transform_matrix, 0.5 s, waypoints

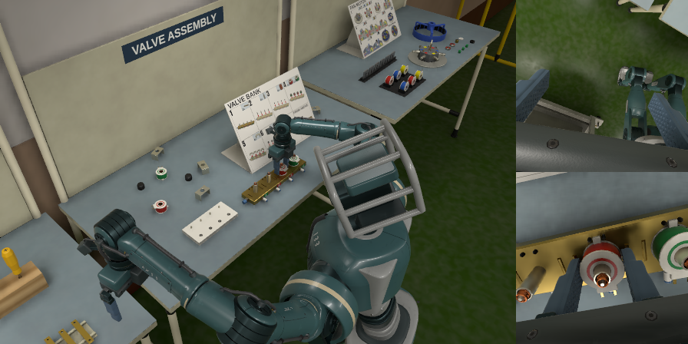R 465 -443 862, -1 0 -100, -23 -97 0, 43. L 395 427 1188, 0 0 -100, 0 -100 0, 110. Base. Camera -115 796 2039, 36 -66 -66, -88 -48 0
right matrix: 0.973 -0.233 -0.006 0.465 -0.233 -0.973 0.004 -0.443 -0.007 -0.003 -1.000 0.862; gripper: 0.043
left matrix: 1.000 0.001 0.001 0.395 0.001 -1.000 0.000 0.427 0.001 0.000 -1.000 1.188; gripper: 0.110
base: 0.000 0.000 0.000

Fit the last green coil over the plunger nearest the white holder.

right matrix: 0.973 -0.233 -0.007 0.465 -0.233 -0.973 0.005 -0.443 -0.008 -0.003 -1.000 0.870; gripper: 0.054
left matrix: 1.000 0.001 0.001 0.395 0.001 -1.000 0.000 0.427 0.001 0.000 -1.000 1.189
